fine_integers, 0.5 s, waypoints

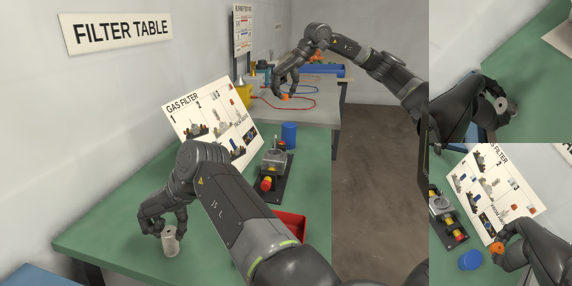R 479 -335 202, -1 0 -100, 91 43 -1, 19, tips 15 28 124, 24 61 125, 6 62 125, -10 43 56, -22 41 51. L 617 265 53, 0 0 -100, -100 -1 0, 30, tips 15 -22 124, 24 -67 125, 7 -68 125, -10 -40 66, -21 -39 60. Base. Camera 337 622 459, 37 -83 -42, -92 -38 -5
47867,-33538,20212,-16815,-26480,70,1851,1477,2829,12386,2363,6141,12505,596,6218,12495,-975,4289,5558,-2177,4131,5067,61704,26467,5256,22274,-22121,-7,3040,1488,-2184,12414,2381,-6685,12533,671,-6763,12501,-977,-4012,6591,-2129,-3940,5950,0,0,0

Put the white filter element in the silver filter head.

47879,-33534,20212,-16814,-26478,52,359,1663,4477,11882,2119,5162,12239,592,5463,12169,-993,4225,5602,-2141,4132,5073,61725,26542,7803,22117,-22276,-40,1239,1626,-4075,11995,2258,-5805,12232,604,-5954,12187,-973,-4010,6071,-2045,-4048,5531,7,19,4
